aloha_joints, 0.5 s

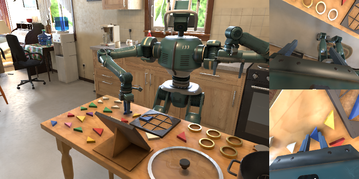R joints 85 49 -103 112 -100 75 -79, 410 -196 24, 0 0 -100, 60 80 0, 28. L joints 114 85 -77 135 -60 114 -123, 255 318 282, 0 0 -100, 0 -100 0, 110. Torso joints 361. Base. Camera 1368 364 590, -82 -44 -36, -46 89 -1
[1.994, 1.476, -1.338, 2.353, -1.049, 1.986, -2.146, 1.00, 1.481, 0.852, -1.805, 1.949, -1.741, 1.312, -1.373, 0.26, 0.361, 0.000, 0.000, 0.000]

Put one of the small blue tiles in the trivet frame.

[1.984, 1.486, -1.346, 2.364, -1.063, 1.974, -2.152, 1.00, 1.520, 0.836, -1.774, 1.967, -1.699, 1.359, -1.196, 0.23, 0.366, 0.000, 0.000, 0.000]
